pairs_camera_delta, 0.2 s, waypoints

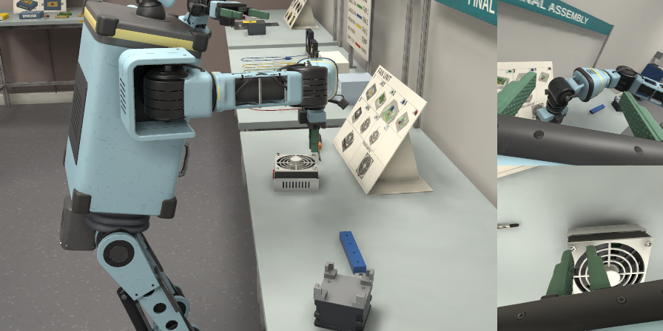R 191 -56 1821, 3 92 39, 10 38 -92, 18. L 10 -437 1803, 75 30 -59, -65 18 -74, 110. Base. Camera 756, -2 -92 -39

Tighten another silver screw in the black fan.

R: position x=-1 y=+3 z=-11 rotation rx=-0.6 ry=-23.9 rz=-10.1 | L: position x=+0 y=+0 z=+0 rotation rx=-0.1 ry=-0.2 rz=+0.0 | base forward=+0 left=-1 turn_left=+0.0
